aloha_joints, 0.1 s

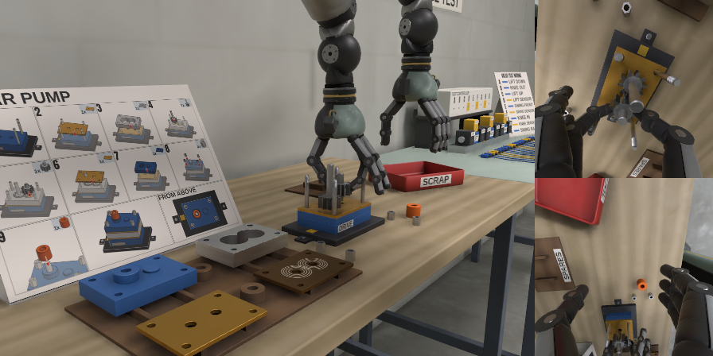R joints 91 48 -117 119 -66 -12 -22, 414 -236 142, 0 0 -100, -100 1 0, 103, tips 0 -61 145, 23 59 147, 0 59 147, -23 59 147. L joints 81 6 -114 88 -65 -6 10, 448 -13 85, -4 0 -100, 95 30 -4, 28, tips 0 23 144, 23 -78 145, 0 -23 145, -23 -81 144. Torso joints 930. Base. Camera -32 738 287, 65 -73 -21, -75 -66 -1
[1.421, 0.096, -1.992, 1.530, -1.128, -0.099, 0.170, 0.22, 0.000, 0.023, 0.144, 0.023, -0.078, 0.145, 0.000, -0.023, 0.145, -0.023, -0.081, 0.144, 1.581, 0.842, -2.049, 2.073, -1.144, -0.216, -0.378, 0.82, 0.000, -0.061, 0.145, 0.023, 0.059, 0.147, 0.000, 0.059, 0.147, -0.023, 0.059, 0.147, 0.930, 0.000, 0.000, 0.000]

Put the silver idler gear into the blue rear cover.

[1.413, 0.093, -1.996, 1.521, -1.122, -0.104, 0.164, 0.11, 0.000, -0.003, 0.132, 0.023, -0.078, 0.145, 0.000, 0.019, 0.122, -0.023, -0.082, 0.144, 1.580, 0.843, -2.049, 2.073, -1.143, -0.217, -0.378, 0.82, 0.000, -0.062, 0.145, 0.023, 0.059, 0.147, 0.000, 0.059, 0.147, -0.023, 0.059, 0.147, 0.930, 0.000, 0.000, 0.000]
